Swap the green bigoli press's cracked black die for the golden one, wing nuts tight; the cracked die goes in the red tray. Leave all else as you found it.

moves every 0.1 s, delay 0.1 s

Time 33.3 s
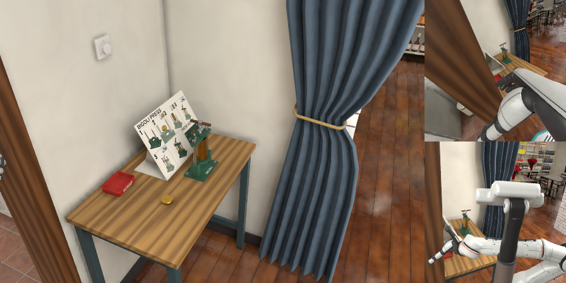C534 R313660459461564566591515539136t521485675i530648677m506649678r482650673l460647646e368623317

hold
B500498501
B499494503
B497488507
B495482510
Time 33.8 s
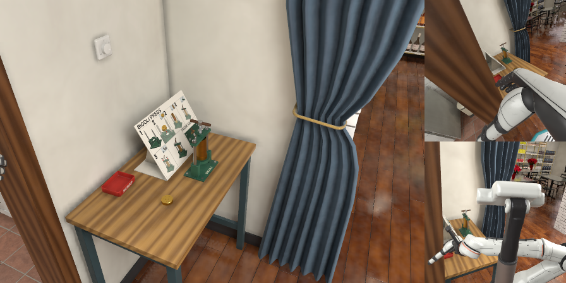C534 R314660458461565565591515540136t521485675i530648677m506649678r482650673l460647646e369623316

B494476513
B494469517
B493464520
R502500500 B491459523
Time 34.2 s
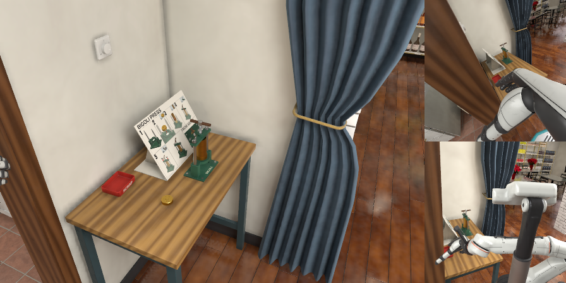C534 R321660451457565563588514545136t521485675i530648677m506649678r482650673l460647646e384623312

B490455525
B490449528
B489445530
B488442532
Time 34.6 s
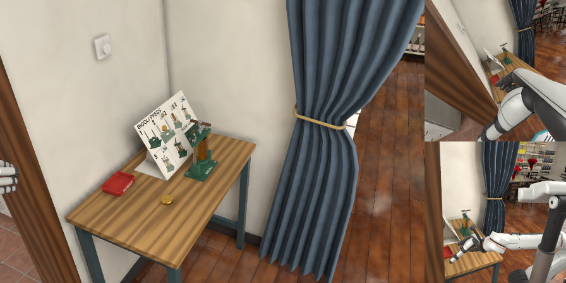C534 R332660442453565560585514551136t521485675i530648677m506649678r482650673l460647646e401623309

B488438535
B488435536
B487432537
B486431538
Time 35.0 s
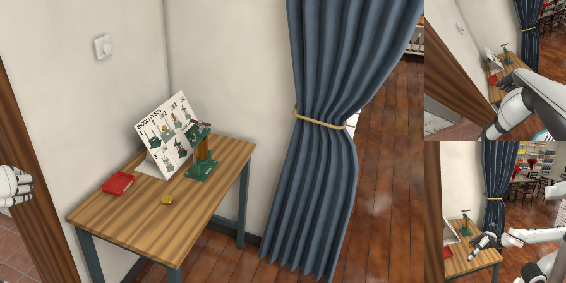C534 R348660431447565555579514560136t521485675i530648677m506649678r482650673l460647646e430623306

B486429540
B486428540
B486427540
B485427540
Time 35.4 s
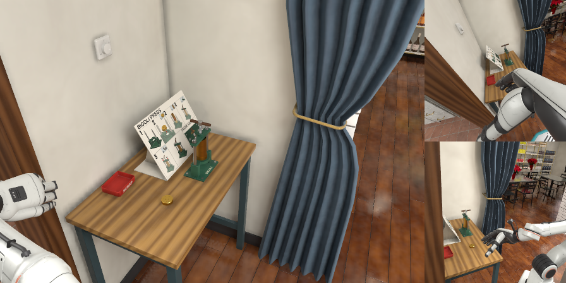C534 R370660419440565547570514570136t521485675i530648677m506649678r482650673l460647646e473623306

B486429539
B486430538
B487432538
B487434537
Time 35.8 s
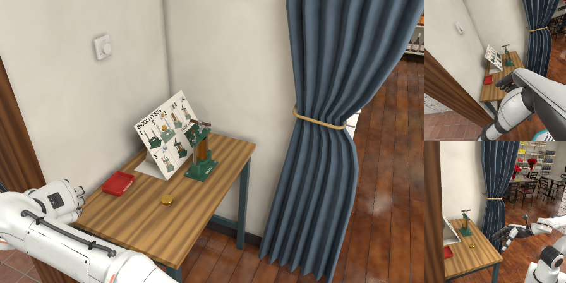C534 R391660410435565540561514578136t521485675i530648677m506649678r482650673l460647646e506623311

B488438534
B488440533
B489445531
B489449528
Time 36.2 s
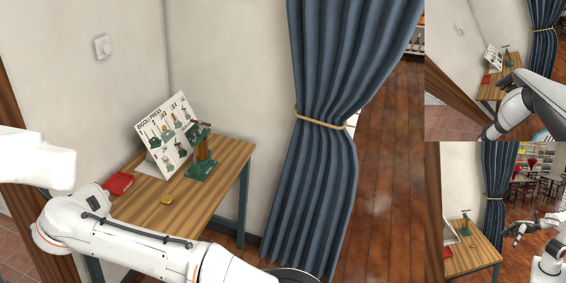C534 R410660406431564533553515583136t521485675i530648677m506649678r482650673l460647646e534624318

B490453526
B491458524
B492463521
B494469517
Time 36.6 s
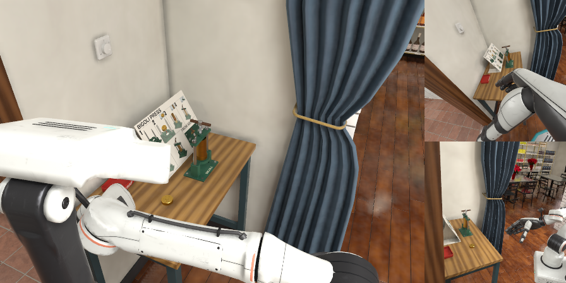C534 R422660404429564528548515587136t521485675i530648677m506649678r482650673l460647646e550624324

B495475514
B496480511
B497487507
B498492504
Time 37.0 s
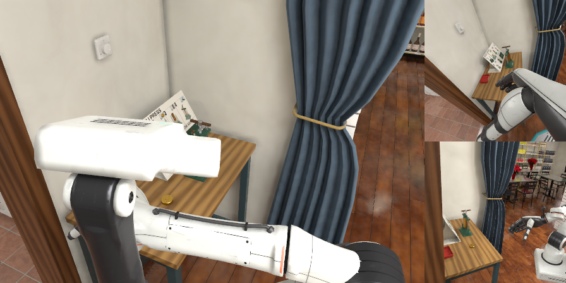C534 R430660403428564525544515589136t521485675i530648677m506649678r482650673l460647646e563624329

B499496502
B501494504
B503488508
B504480512
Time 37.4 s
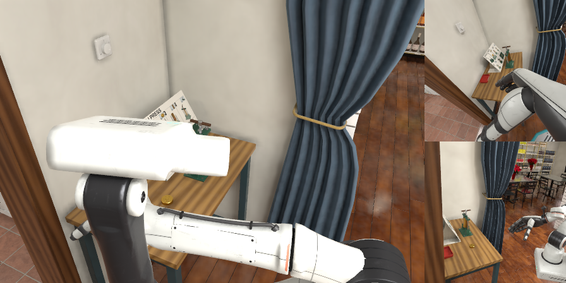C534 R430660403428565525543514589136t521485675i530648677m506649678r482650673l460647646e564624330

B505473516
B507466521
B508461525
B510456528
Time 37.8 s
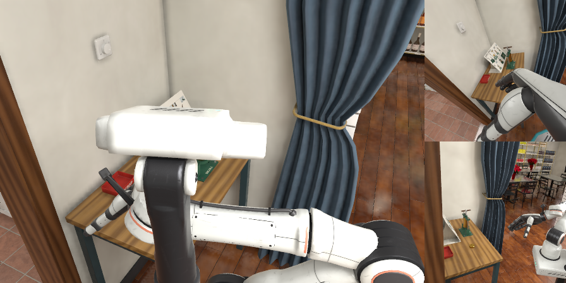C534 R438660407426565520537514592136t521485675i530648677m506649678r482650673l460647646e577623344

B511450532
B512445535
B513441537
B514436540
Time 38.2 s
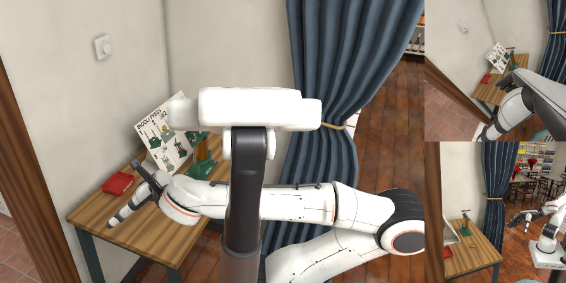C534 R448660414425565513529514595136t521485675i530648677m506649678r482650673l460647646e589623360

B515433543
B516432543
B516430544
B516430544
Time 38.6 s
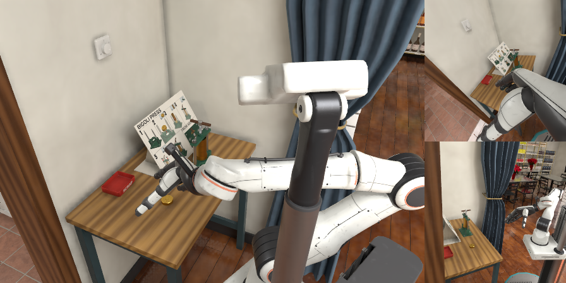C534 R463660427424565502515515598136t521485675i530648677m506649678r482650673l460647646e612623398

B516430545
B516430545
B515433543
B515434542
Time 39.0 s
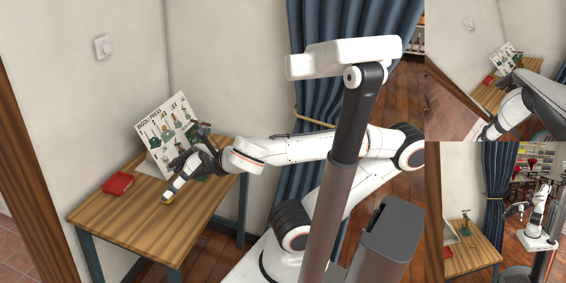C534 R474660440424565492502514599136t521485675i530648677m506649678r482650673l460647646e626623431

B514438539
B514440538
B513444536
B511449533
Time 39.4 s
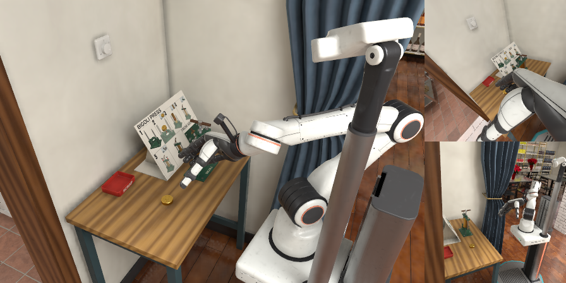C534 R482660453425564483490515598136t521485675i530649677m506649678r482650673l460647646e634624461

B509454529
B508460524
B507466521
B506474517
